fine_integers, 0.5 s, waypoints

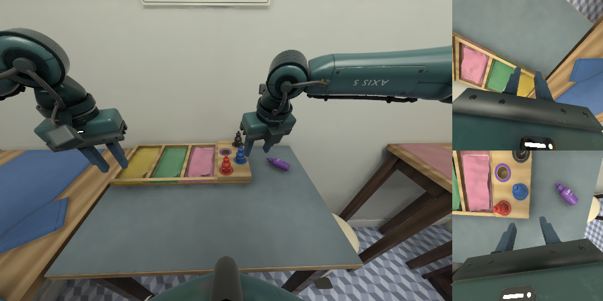R 452 -85 143, 28 8 -96, 29 -96 0, 49. L 369 254 163, 10 0 -99, -30 95 -3, 29. Base. Head 0 37. Camera 116 0 395, 80 0 -60, 0 -100 0
45231,-8541,14251,-30361,-4474,-4512,4875,36915,25432,16338,-4672,30058,-223,2907,0,0,0,2,6491

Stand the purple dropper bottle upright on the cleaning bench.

47150,-13672,13527,-29973,-8229,-1803,5275,36928,25444,16356,-4673,30057,-218,2907,0,4,0,2,6500
